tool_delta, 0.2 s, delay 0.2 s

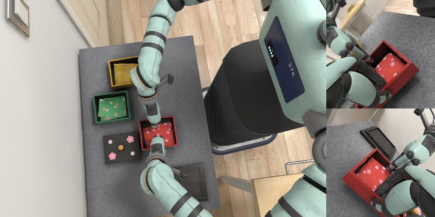R -39 869 150, 0 100 0, 13 0 -99, 0, tips 13 34 103, 16 46 104, 3 47 103. L -26 870 51, 0 100 0, 12 0 -99, 0, tips 13 -32 104, 17 -44 104, 4 -44 105. Base. Camera 918, -2 98 21, 100 2 0

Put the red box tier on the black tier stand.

R511529485500500500500t502515493i500488495m500497498 L511530485500500500500t502480491i499511495m500507496 B500500500
